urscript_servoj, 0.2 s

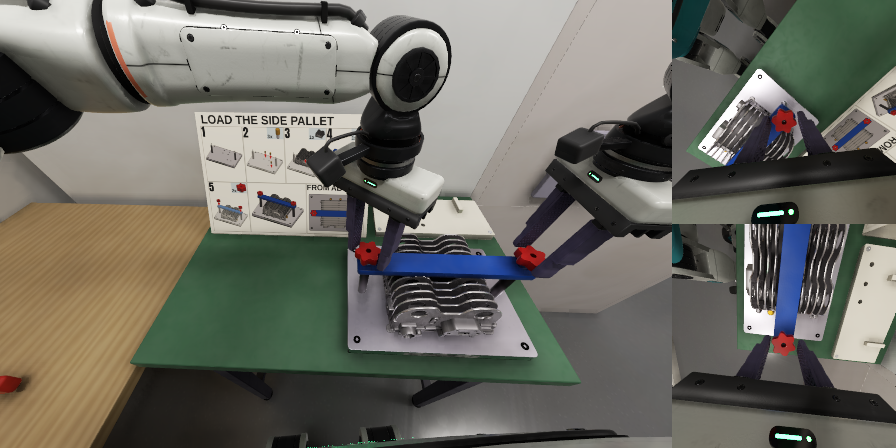R joints 120 78 -101 122 -75 102 -37, 347 -346 160, 0 0 -100, 99 -14 0, 50. L joints 112 0 -94 88 112 -87 41, 375 -76 159, 0 0 -100, 72 69 0, 50. Torso joints 330. Base. Head -4 46. Camera 151 -6 460, 69 -5 -72, -7 -100 0
servoj([2.0861, 1.3545, -1.7648, 2.1288, -1.3158, 1.7749, -0.6454]) # right
rq_move(156) # right
servoj([1.9505, 0.0002, -1.6471, 1.5399, 1.9504, -1.5133, 0.7094]) # left
rq_move(155) # left
set_torso([0.330])
set_base([0.000, 0.000, 0.0000])
set_head([-0.0710, 0.7998])

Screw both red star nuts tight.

servoj([2.1202, 1.3526, -1.8020, 2.1276, -1.3115, 1.7666, -1.1542]) # right
servoj([1.9979, -0.0041, -1.6941, 1.5392, 2.0027, -1.4727, 1.1963]) # left
set_base([0.000, 0.000, -0.0001])
